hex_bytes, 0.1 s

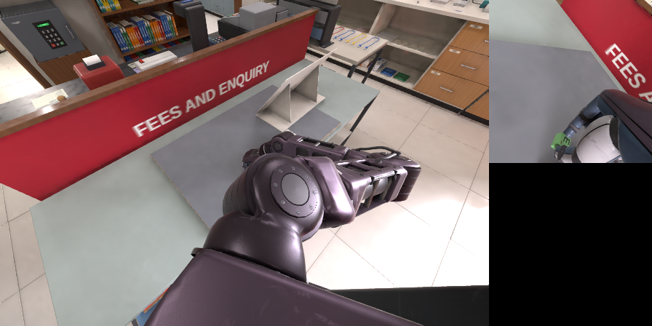R 24 589 384, 0 100 -3, -94 1 34, 4, tips 13 28 105, 13 52 106, 6 37 55, -8 34 49, -18 34 44. Base. Head -72 54. Camera 676, 0 81 58, 100 0 0

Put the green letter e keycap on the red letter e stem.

77B7F27FF8007FB6ECFFF800800800800800800800800800800800800800800800800800800800800
